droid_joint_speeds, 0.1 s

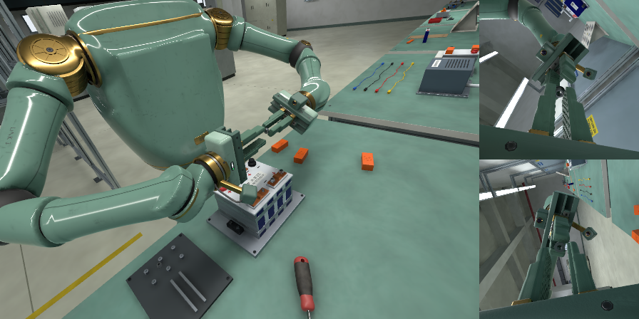R joints 43 45 -58 105 155 -46 15, 415 -32 279, 1 100 -1, 0 -1 -100, 20. L joints 60 46 -81 105 -22 38 -88, 414 11 279, 0 -100 0, 89 0 -47, 10. Torso joints 405. Base. Camera 680 -335 504, -61 55 -57, 73 66 -15

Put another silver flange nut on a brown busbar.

[-0.02, 0.02, 0.03, -0.01, 0.02, -0.04, 0.00, 0.82, 0.00, 0.00, 0.00, 0.00, 0.00, 0.00, 0.00, 0.93, -0.001, 0.000, 0.000, 0.00]
